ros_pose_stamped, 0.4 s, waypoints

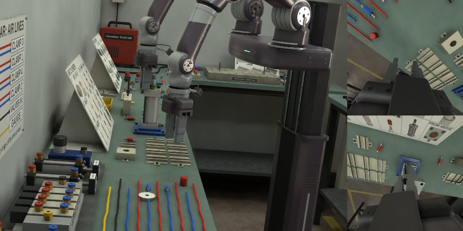R 476 -97 183, 0 0 -100, 20 -98 0, 12. L 473 339 111, 0 0 -100, 34 -94 0, 39. Base. Camera 931 1868 543, -27 -93 -22, -96 26 9
right_pose: {position: {x: 0.4761, y: -0.0970, z: 0.1830}, orientation: {x: -0.995, y: -0.101, z: -0.002, w: 0.002}}
right_gripper: {position: 0.0123}
left_pose: {position: {x: 0.4728, y: 0.3394, z: 0.1107}, orientation: {x: 0.985, y: 0.173, z: 0.000, w: 0.002}}
left_gripper: {position: 0.0387}
base: {forward: 0.0000, left: 0.0000, turn_left: 0.000}

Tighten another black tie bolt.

right_pose: {position: {x: 0.4765, y: -0.1025, z: 0.1832}, orientation: {x: -0.988, y: 0.153, z: -0.001, w: -0.002}}
right_gripper: {position: 0.0000}
left_pose: {position: {x: 0.4729, y: 0.3382, z: 0.1110}, orientation: {x: 0.985, y: 0.173, z: 0.000, w: 0.001}}
base: {forward: -0.0003, left: -0.0008, turn_left: 0.000}
